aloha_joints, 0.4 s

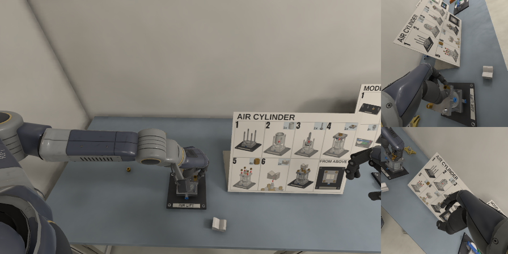R joints 80 70 -56 116 85 -92 -2, 402 -293 290, 0 0 -100, 87 50 0, 34, tips 15 22 125, 23 71 125, 6 71 125, -10 41 66, -21 39 60. L joints 52 82 -106 118 56 -47 32, 413 86 129, 0 1 -100, -71 70 1, 0, tips 12 -36 123, 17 -57 125, 6 -44 69, -10 -40 62, -21 -40 55. Torso joints 653. Base. Head 15 45. Camera 112 21 667, 68 18 -71, 26 -97 0
[0.909, 1.429, -1.852, 2.051, 0.979, -0.823, 0.557, 0.00, 0.012, -0.036, 0.123, 0.017, -0.057, 0.125, 0.006, -0.044, 0.069, -0.010, -0.040, 0.062, -0.021, -0.040, 0.055, 1.394, 1.214, -0.970, 2.020, 1.491, -1.608, -0.036, 0.36, 0.015, 0.022, 0.125, 0.023, 0.071, 0.125, 0.006, 0.071, 0.125, -0.010, 0.041, 0.066, -0.021, 0.039, 0.060, 0.653, 0.000, 0.000, 0.000, 0.263, 0.787]

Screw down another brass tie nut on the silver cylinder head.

[0.898, 1.502, -1.855, 1.872, 1.655, -0.711, -0.405, 0.00, 0.018, -0.049, 0.119, 0.018, -0.042, 0.120, 0.006, -0.044, 0.065, -0.010, -0.041, 0.058, -0.021, -0.041, 0.052, 1.394, 1.212, -0.972, 2.022, 1.488, -1.607, -0.035, 0.36, 0.015, 0.022, 0.125, 0.023, 0.071, 0.125, 0.006, 0.071, 0.125, -0.010, 0.041, 0.065, -0.021, 0.039, 0.060, 0.654, 0.000, 0.000, 0.001, 0.263, 0.784]
